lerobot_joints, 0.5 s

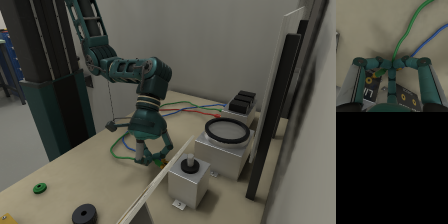R joints 19 13 87 -38 -83 -109, 448 -200 35, 6 -2 -100, 1 100 -2, 4, tips 0 -10 136, 10 6 136, -9 5 136. Torso joints 841. Base. Camera 669 -585 429, -35 80 -48, 92 40 -1
{"j1.pos": 19.2, "j2.pos": 13.3, "j3.pos": 87.0, "j4.pos": -37.9, "j5.pos": -83.3, "j6.pos": -108.8, "grip.pos": 3, "thumb_x.pos": 0.0, "thumb_y.pos": -9.6, "thumb_z.pos": 136.0, "index_x.pos": 9.7, "index_y.pos": 5.6, "index_z.pos": 136.2, "middle_x.pos": -8.8, "middle_y.pos": 5.1, "middle_z.pos": 135.7, "t1.pos": 841.1, "forward.pos": 0.0, "left.pos": 0.0, "turn_left.pos": 0.0}

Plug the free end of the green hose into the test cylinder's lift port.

{"j1.pos": 18.9, "j2.pos": 14.1, "j3.pos": 85.0, "j4.pos": -38.0, "j5.pos": -82.3, "j6.pos": -107.8, "grip.pos": 1, "thumb_x.pos": 0.0, "thumb_y.pos": 4.9, "thumb_z.pos": 124.2, "index_x.pos": -9.3, "index_y.pos": -5.8, "index_z.pos": 118.1, "middle_x.pos": 10.0, "middle_y.pos": -5.8, "middle_z.pos": 118.8, "t1.pos": 841.1, "forward.pos": 0.0, "left.pos": 0.0, "turn_left.pos": 0.0}
